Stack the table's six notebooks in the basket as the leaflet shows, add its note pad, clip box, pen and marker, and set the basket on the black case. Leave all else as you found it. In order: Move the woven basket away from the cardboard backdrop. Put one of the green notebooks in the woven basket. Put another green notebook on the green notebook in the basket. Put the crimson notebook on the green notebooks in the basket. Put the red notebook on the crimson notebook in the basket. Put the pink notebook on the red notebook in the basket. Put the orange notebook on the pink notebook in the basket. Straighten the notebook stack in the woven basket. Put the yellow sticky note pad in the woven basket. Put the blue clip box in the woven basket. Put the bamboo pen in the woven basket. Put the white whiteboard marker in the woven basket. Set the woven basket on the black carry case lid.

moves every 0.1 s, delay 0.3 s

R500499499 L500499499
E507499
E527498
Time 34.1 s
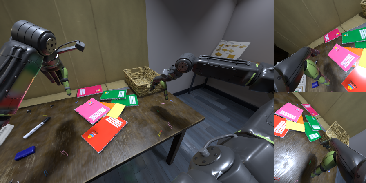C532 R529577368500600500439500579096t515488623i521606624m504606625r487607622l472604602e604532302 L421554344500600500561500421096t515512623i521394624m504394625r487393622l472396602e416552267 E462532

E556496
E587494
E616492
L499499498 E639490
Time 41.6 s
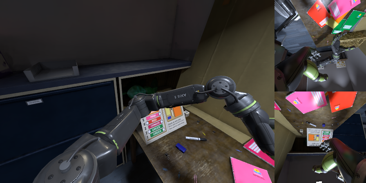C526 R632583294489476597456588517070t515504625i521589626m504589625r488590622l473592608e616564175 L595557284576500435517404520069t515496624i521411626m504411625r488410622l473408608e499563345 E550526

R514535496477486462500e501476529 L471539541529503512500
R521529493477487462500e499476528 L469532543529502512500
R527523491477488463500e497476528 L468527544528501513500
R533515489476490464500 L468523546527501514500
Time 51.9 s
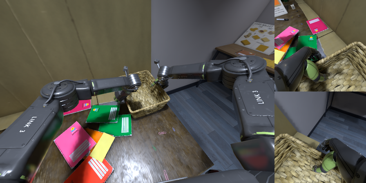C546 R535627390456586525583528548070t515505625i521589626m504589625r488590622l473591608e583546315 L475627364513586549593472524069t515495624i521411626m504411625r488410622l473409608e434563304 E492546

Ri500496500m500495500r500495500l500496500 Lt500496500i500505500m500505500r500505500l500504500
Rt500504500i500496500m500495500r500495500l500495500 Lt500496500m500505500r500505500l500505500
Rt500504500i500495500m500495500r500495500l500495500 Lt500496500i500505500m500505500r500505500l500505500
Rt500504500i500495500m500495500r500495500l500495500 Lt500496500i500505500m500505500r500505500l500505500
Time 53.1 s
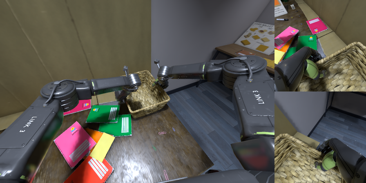C546 R535627389456586525583528548036t515520625i521571626m504570625r488570622l473570609e583546315 L475627365513586549593472524035t515480625i521430626m504430625r488430622l472430609e434562304 E492546

Rt500506500i500494500m500495500r500495500l500495500 Lt500495500i500506500m500505500r500505500l500505500
Rt500506500i500494500m500495500r500495500l500495500 Lt500495500i500506500m500505500r500505500l500505500
Rt500506500i500494500m500495500r500495500l500495500 Lt500495500i500506500m500505500r500505500l500505500
Rt500506500i500498500m500495500r500495500l500495500 Lt500495500i500501500m500505500r500505500l500505500
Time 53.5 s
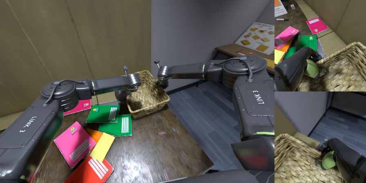C546 R535627389456586525583528548022t515526625i521563626m504563625r488564622l472563609e583546315 L475627365513586549593472524022t515474625i521437626m504437625r488436622l472437609e434562304 E492546

Rt500506500i500499499m500494500r500495500l500495500 Lt500494500m500506500r500505500l500505500
Rt500506499m500500499r500494500l500495500 Lt500494500i500500499m500501500r500505500l500505500
Rt500502499i500497499m500498499r500494500 Lt500494500m500500499r500505500
R498499498501500500500t501513496i499491498m500495498r500497499 Lt500493498i500506498m500504498r500502499
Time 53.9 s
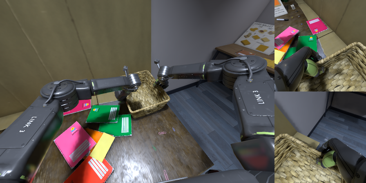C546 R535627389456586525583528548011t515533625i521560626m504559626r488558622l472557609e583546315 L475627365513586549593472524012t515468625i521440626m504442626r488442622l472443609e434562304 E492546

Rt502523490i499485495m500491496r501494497 Lt501482493i499512496m500508497r501504498
R498499498500500500500t503531486i499482493m501490495r501493497 Lt503472487i499518494m500511496r501506497
R498494498r501494497 L501495499t503470486i499518493m501511495
R498486498 L501487498m501511495l501502500
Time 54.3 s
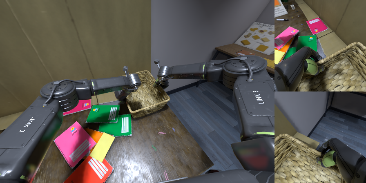C546 R535627389456586526583528548007t516535624i521558626m504557626r487555622l472553609e583546315 L475627365513586549593472524008t515465625i521441625m504442626r487444622l472447609e434562304 E492546

R503480490 L506481491t503470486
R511480476r501495498 L514481479
R519485464 L522485466
R523492456e539499476 L527490457
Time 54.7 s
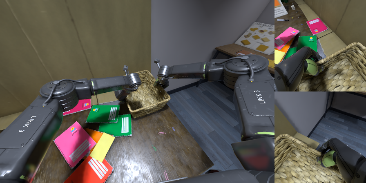C546 R535624389457586526583527548007t516536624i521558626m505557625r487555622l472553609e585543313 L475624364513586549593473524006t516464624i521442626m504443626r487445622l472447610e434560304 E492546

R525497452500499501500e542505472 L529494452500499499500e513494503
R526498451 L529497450e517491502
R524500454e536508468 L527501454e519505501
R522506460e532516469 L524508459500499500500e519518500
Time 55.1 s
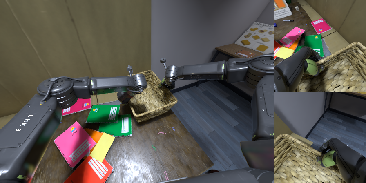C546 R546619372457586526583527548006t516536624i521558626m505557625r488555622l472553609e601541303 L486619347513586549593473524006t516464624i521442626m504443626r487445622l472448610e436558305 E492546

R516512472499499500500e521516478 L517514471
R507516487 L509517486500499499500e509518498
R501514496 L502515496e503517497
R498508498 Le500511498
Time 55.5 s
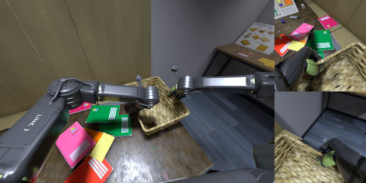C546 R556622356456586526583527549006t516536624i521558626m505557625r488555622l472553609e614546292 L496623331512586549593473525006t516464624i521442626m504443626r488445622l472448610e443562305 E492546

L499499499
hold
hold
Rt501516495i499491497m500495498r500497499 Lt501484494i499509497m500505498r500503499l500501500
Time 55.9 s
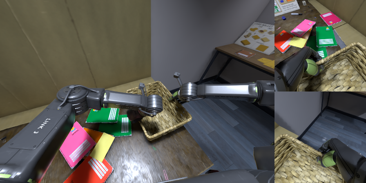C546 R556627355456586525582527550006t516536624i521558626m505557625r488555622l472553609e614548291 L496628330512586549593472525006t516464624i521442626m504443626r487445622l472448610e443567304 E492546

R499498499t501500500i500499500m500499500r500499500 L500498500t499500500i500501500m500501500r500501500l500499500
Rt500498500i500502500m500502500r500502500l500502500 Lt500502500i500498500m500498500r500498500l500498500
R499498499t500496500i500504500m500504500r500504500l500505500 Lt500504500i500496500m500496500r500496500l501497500
Rt499490500i500510500m500511500r500514500l500516500 Lt500509499i500489499m500492499r499486501l500484500
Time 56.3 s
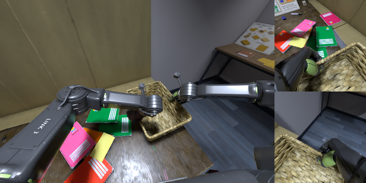C546 R556627355456586525582527549007t516535624i521558626m505557626r487555622l472553609e614548292 L497628330512586549593473525007t516465624i521442626m504443626r487445622l472448610e443567304 E492546

Rt499479500i500518499m500518499r500524499l500523500 Lt500520500i500482499m500480499r501476499l501475500
Rt500478500i500522499m500519500l499523501 Lt500522500i500477499m500477499r501480499l499477500
Ri500515499m500514499r500511500l499518500 Li500485500m500484500r501489499l500483499
Rt500493500i500507500m499508500r500507500l501510499 Lm500492500r500493500l500490499
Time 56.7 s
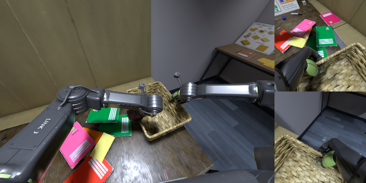C546 R556626355456586525582528549030t515524625i521569626m505569626r487570622l472568610e614548292 L497627330513586549593472525029t515475624i521430625m504433626r487430623l472432610e443567304 E492546

Lt500502500m500498500
hold
Rm500501500
R499491499 L499490499
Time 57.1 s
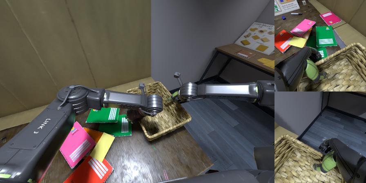C546 R556626355456586525582528549060t515509625i521585625m504583625r487584622l472586609e614548292 L497627330513586549593472525060t515491624i521415625m504416626r488416622l472414609e443567304 E492546

R499476499 L500475499
R499459499 L500459500
R499446498 L499447499e499461504
R499454497e505485490 L498454499e500463502
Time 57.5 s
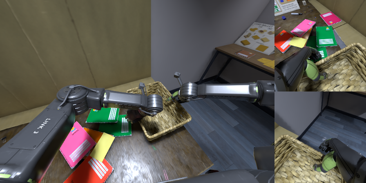C546 R556624355456586525583528549060t515509625i521585625m504584625r487585622l473587609e615547290 L497625330513586549593472525060t515491625i521415625m504416625r488415622l473414609e443565305 E492546

R499476497 L499476499
L499493500
hold
hold
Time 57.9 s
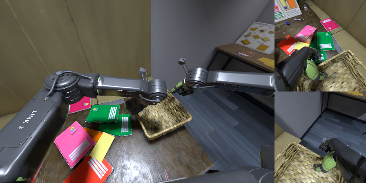C546 R556605355456586525583528549060t515509625i521585625m504584625r487585622l473587609e617541287 L497605330513586549593472525060t515491625i521415625m504416625r488415622l473414609e442551306 E492546

hold
hold
L499498497
hold
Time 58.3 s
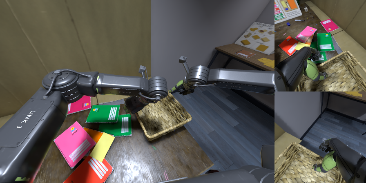C546 R556605355456586525582528549060t515509625i521585625m504584625r487585622l473587609e617541287 L497606330513586549593472525060t515491625i521415625m504416625r488415622l473414609e442552306 E492546

hold
hold
R493499499499510500500t500490500i500510500m500510500r500510500l500509498 L492505496498492497500t500488500i500512500m500512500r500512500l500511500
R487499499498521499500 L483510493495484493500
